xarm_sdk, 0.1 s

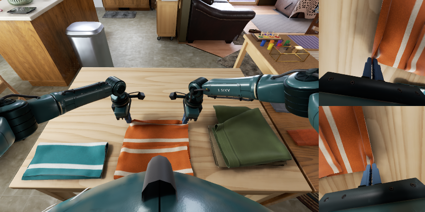R 537 -119 842, 0 13 -99, 100 -1 0, 4. L 541 144 843, 0 -9 -100, -100 1 0, 4. Base. Head 0 48. Camera 108 0 1420, 67 0 -74, 0 -100 0
right.set_servo_cartesian([537.3, -118.9, 842.4, 179.9, -7.5, 89.6])
right.set_gripper_position(32)
left.set_servo_cartesian([541.0, 144.0, 842.8, -179.8, -5.3, -90.4])
left.set_gripper_position(34)
base.move(0.0, 0.0, 0.0)
head.move(0.0, 48.0)

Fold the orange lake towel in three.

right.set_servo_cartesian([523.4, -119.9, 859.4, 180.4, -7.5, 89.5])
right.set_gripper_position(44)
left.set_servo_cartesian([527.0, 144.0, 859.8, -180.0, -5.3, -90.3])
left.set_gripper_position(42)
base.move(0.0, 0.2, 0.0)
head.move(0.1, 47.9)
